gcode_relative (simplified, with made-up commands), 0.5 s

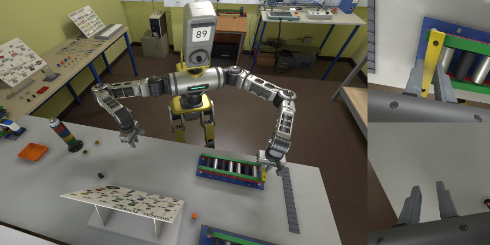R 280 -380 927, 1 0 -100, 91 -41 0, 24. L 530 235 876, 1 0 -100, -41 -91 0, 17. Base. Camera 848 -193 1665, -66 9 -74, 18 98 -4

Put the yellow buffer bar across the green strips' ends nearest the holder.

T2 G91 G1 X0.0 Y0.1 Z-14.2 A0.0 B0.0 C0.0 S0.4
